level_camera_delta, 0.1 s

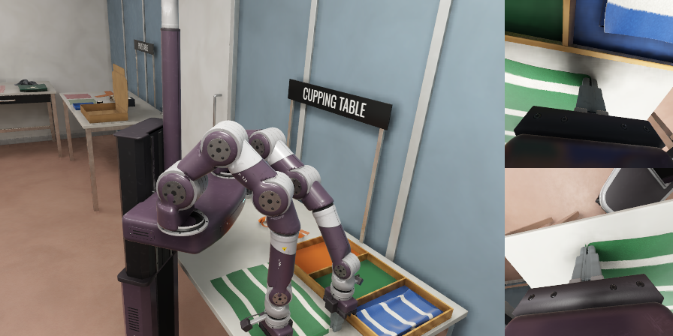R 108 872 813, 0 100 0, -51 0 86, 2. L 310 872 934, 0 100 0, 51 0 -86, 2. Base. Camera 885, 2 36 93, 100 -6 0

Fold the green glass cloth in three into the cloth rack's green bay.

R499503500500500501498 L500504501500500500498 B500500500
